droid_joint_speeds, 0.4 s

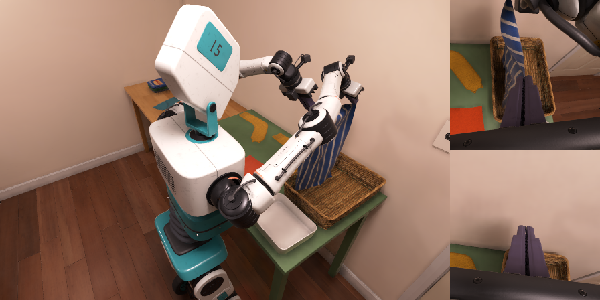R joints 118 -1 -112 39 -86 58 42, 770 -41 448, 76 3 -64, 4 -100 0, 2. L joints 114 13 -73 88 -99 90 85, 527 -44 464, 58 -23 -78, 3 -95 31, 2. Torso joints 398. Base. Camera -200 -594 944, 40 68 -61, 85 -52 -2

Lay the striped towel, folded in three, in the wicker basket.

[-0.02, 0.18, -0.09, 0.34, -0.11, -0.14, 0.21, 1.00, -0.09, -0.01, -0.10, 0.09, -0.04, -0.14, 0.10, 1.00, 0.001, 0.000, 0.000, 0.000]
